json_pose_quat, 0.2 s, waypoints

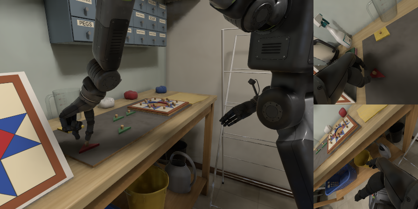R 254 -8 -9, -21 87 -45, 91 0 -42, 96, tips 15 -12 123, 21 106 124, 4 106 125, -13 107 122, -28 104 102. L 200 663 60, 0 0 -100, -65 -76 0, 11, tips 15 -29 124, 15 -65 126, 7 -44 74, -10 -40 66, -22 -39 60. Base. Camera -390 665 305, 88 -39 -26, -41 -91 -1
{"right": {"position": [0.254, -0.008, -0.009], "rotation": [0.479, -0.675, -0.518, -0.216], "gripper": 0.096, "thumb": [0.015, -0.012, 0.123], "index": [0.021, 0.106, 0.124], "middle": [0.004, 0.106, 0.125], "ring": [-0.013, 0.107, 0.122], "little": [-0.028, 0.104, 0.102]}, "left": {"position": [0.200, 0.663, 0.060], "rotation": [0.000, 0.938, -0.346, 0.000], "gripper": 0.011, "thumb": [0.015, -0.029, 0.124], "index": [0.015, -0.065, 0.126], "middle": [0.007, -0.044, 0.074], "ring": [-0.010, -0.040, 0.066], "little": [-0.022, -0.039, 0.060]}, "base": [0.000, 0.000, 0.000]}

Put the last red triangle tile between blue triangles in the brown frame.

{"right": {"position": [0.255, -0.008, -0.009], "rotation": [0.480, -0.675, -0.518, -0.216]}, "left": {"rotation": [-0.001, 0.936, -0.352, 0.000], "thumb": [0.015, -0.028, 0.124], "ring": [-0.009, -0.040, 0.066], "little": [-0.021, -0.039, 0.059]}}
